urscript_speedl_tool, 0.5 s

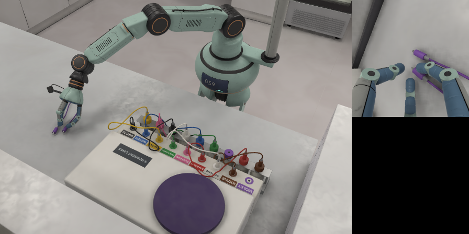R -447 988 966, -30 67 -68, 28 75 61, 24, tips 0 -20 147, 18 10 147, -17 10 146. Base. Camera 1027, 1 70 71, 100 -1 0

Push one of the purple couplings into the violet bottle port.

speedl(in_tool([-0.005, 0.015, 0.008, 0.00, 0.00, 0.00]), a=5)
rq_move(212)
set_thumb([0.000, 0.000, 0.000])
set_index([0.000, 0.000, 0.000])
set_middle([0.000, 0.000, 0.000])
set_base([0.000, 0.000, 0.000])
